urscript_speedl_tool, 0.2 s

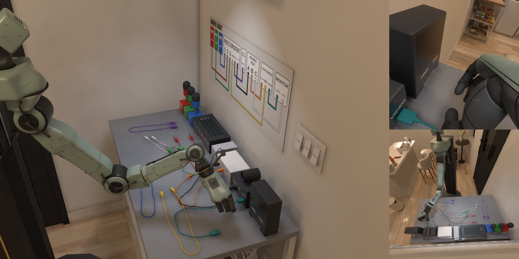R 130 1032 1096, 34 93 12, 31 1 -95, 16, tips 22 31 129, 23 81 131, 8 52 89, -13 49 79. Base. Camera 1894, -1 52 85, 100 1 0

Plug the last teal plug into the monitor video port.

speedl(in_tool([-0.124, 0.099, -0.035, -0.02, -0.02, -0.18]), a=5)
rq_move(219)
set_thumb([0.000, 0.000, 0.000])
set_index([0.000, 0.000, 0.000])
set_middle([0.000, 0.000, 0.000])
set_ring([0.000, 0.000, 0.000])
set_base([0.000, 0.000, 0.00])
